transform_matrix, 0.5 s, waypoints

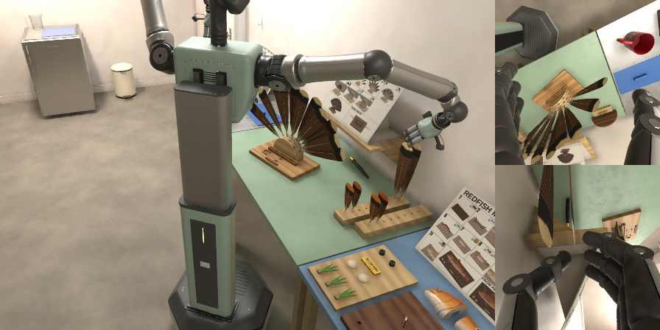R 199 -766 356, 46 41 -79, -64 77 2, 13, tips 0 -16 144, 23 15 146, 0 15 147, -23 15 146. L 479 198 563, 0 0 -100, 99 16 0, 126, tips 0 76 145, 23 -74 147, 0 -74 147, -23 -74 147. Base. Camera -1320 -554 1120, 80 25 -54, 31 -95 1
right matrix: -0.615 -0.640 0.460 0.199 -0.493 0.768 0.409 -0.766 -0.615 0.025 -0.788 0.356; gripper: 0.013; thumb: 0.000 -0.016 0.144; index: 0.023 0.015 0.146; middle: 0.000 0.015 0.147; ring: -0.023 0.015 0.146
left matrix: -0.159 0.987 -0.004 0.479 0.987 0.159 -0.003 0.198 -0.002 -0.004 -1.000 0.563; gripper: 0.126; thumb: 0.000 0.076 0.145; index: 0.023 -0.074 0.147; middle: 0.000 -0.074 0.147; ring: -0.023 -0.074 0.147
base: 0.000 0.000 0.000

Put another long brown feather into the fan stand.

right matrix: -0.617 -0.639 0.460 0.195 -0.495 0.769 0.405 -0.770 -0.612 0.022 -0.791 0.350; gripper: 0.015; thumb: 0.000 -0.017 0.144; middle: 0.000 0.016 0.147; ring: -0.023 0.015 0.147
left matrix: -0.159 0.987 -0.004 0.479 0.987 0.159 -0.004 0.199 -0.003 -0.005 -1.000 0.563
base: 0.001 0.000 0.000
